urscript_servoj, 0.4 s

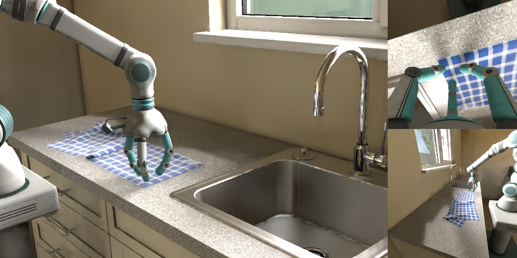R joints 32 -10 25 109 0 56 -77, 342 -284 29, 0 0 -100, 71 71 0, 40, tips 0 -29 178, 26 15 178, -26 15 179. Camera -367 -1386 538, 60 75 -29, 77 -63 -5
servoj([0.5647, -0.1706, 0.4344, 1.9061, 0.0021, 0.9761, -1.3505])
rq_move(199)
set_thumb([0.000, -0.029, 0.178])
set_index([0.026, 0.015, 0.178])
set_middle([-0.026, 0.015, 0.179])

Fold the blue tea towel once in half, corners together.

servoj([0.5636, -0.1590, 0.4466, 1.9095, 0.0019, 0.9461, -1.3491])
rq_move(212)
set_thumb([0.000, -0.025, 0.178])
set_index([0.023, 0.013, 0.178])
set_middle([-0.022, 0.013, 0.179])
